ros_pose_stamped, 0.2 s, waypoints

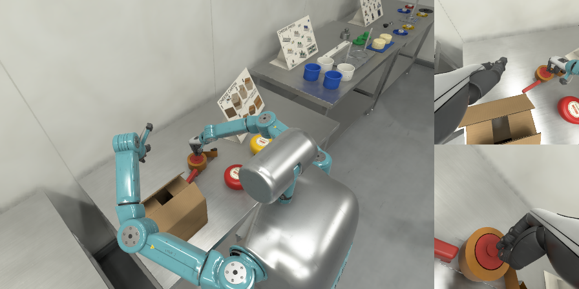R 681 -260 870, 0 0 -100, 100 -3 0, 0, tips 12 35 121, 22 45 124, 4 50 125. L 566 47 1160, -40 -53 -75, -87 -4 49, 30, tips 59 -100 76, 27 -142 99, 4 -149 107. Base. Camera -83 457 1946, 47 -54 -70, -78 -62 -4
right_pose: {position: {x: 0.6812, y: -0.2604, z: 0.8700}, orientation: {x: -0.719, y: -0.696, z: 0.000, w: 0.002}}
right_gripper: {position: 0.0000}
right_thumb: {thumb_x: 0.0116, thumb_y: 0.0346, thumb_z: 0.1214}
right_index: {index_x: 0.0218, index_y: 0.0451, index_z: 0.1238}
right_middle: {middle_x: 0.0037, middle_y: 0.0505, middle_z: 0.1254}
left_pose: {position: {x: 0.5662, y: 0.0468, z: 1.1601}, orientation: {x: 0.719, y: -0.598, z: 0.016, w: 0.353}}
left_gripper: {position: 0.0299}
left_thumb: {thumb_x: 0.0586, thumb_y: -0.1003, thumb_z: 0.0764}
left_index: {index_x: 0.0272, index_y: -0.1418, index_z: 0.0988}
left_middle: {middle_x: 0.0038, middle_y: -0.1486, middle_z: 0.1072}
base: {forward: 0.0000, left: 0.0000, turn_left: 0.000}

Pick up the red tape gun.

right_pose: {position: {x: 0.6812, y: -0.2607, z: 0.8703}, orientation: {x: -0.717, y: -0.697, z: -0.001, w: 0.002}}
right_thumb: {thumb_x: 0.0131, thumb_y: 0.0352, thumb_z: 0.1223}
right_index: {index_x: 0.0226, index_y: 0.0490, index_z: 0.1249}
right_middle: {middle_x: 0.0037, middle_y: 0.0495, middle_z: 0.1254}
left_pose: {position: {x: 0.5660, y: 0.0468, z: 1.1600}, orientation: {x: 0.719, y: -0.598, z: 0.016, w: 0.353}}
left_gripper: {position: 0.0000}
left_thumb: {thumb_x: 0.0635, thumb_y: -0.0978, thumb_z: 0.0778}
left_index: {index_x: 0.0231, index_y: -0.0871, index_z: 0.1093}
left_middle: {middle_x: 0.0047, middle_y: -0.0984, middle_z: 0.1169}
base: {forward: -0.0001, left: -0.0004, turn_left: 0.000}
